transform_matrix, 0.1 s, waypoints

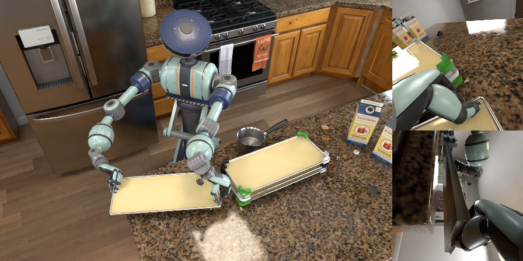R 825 -45 49, 85 42 -32, -26 86 44, 0, tips 14 39 125, 17 49 125, 6 45 63, -10 43 55. L 693 399 39, 16 3 -99, 47 -88 5, 0, tips 51 -27 119, 20 -42 116, 5 -43 113, -11 -43 112. Camera 1495 622 1168, -69 -28 -67, -36 93 -2
right matrix: -0.465 -0.259 0.846 0.825 0.289 0.859 0.422 -0.045 -0.836 0.441 -0.325 0.049; gripper: 0.000; thumb: 0.014 0.039 0.125; index: 0.017 0.049 0.125; middle: 0.006 0.045 0.063; ring: -0.010 0.043 0.055
left matrix: 0.867 0.473 0.155 0.693 0.475 -0.880 0.026 0.399 0.149 0.051 -0.988 0.039; gripper: 0.000; thumb: 0.051 -0.027 0.119; index: 0.020 -0.042 0.116; middle: 0.005 -0.043 0.113; ring: -0.011 -0.043 0.112

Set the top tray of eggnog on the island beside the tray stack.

right matrix: -0.461 -0.255 0.850 0.823 0.287 0.863 0.415 -0.046 -0.839 0.436 -0.325 0.050; thumb: 0.019 0.071 0.110; index: 0.023 0.021 0.110
left matrix: 0.860 0.486 0.157 0.691 0.488 -0.872 0.028 0.398 0.150 0.052 -0.987 0.041; thumb: 0.052 -0.036 0.117; index: 0.019 -0.037 0.112; middle: 0.005 -0.038 0.108; ring: -0.010 -0.040 0.109
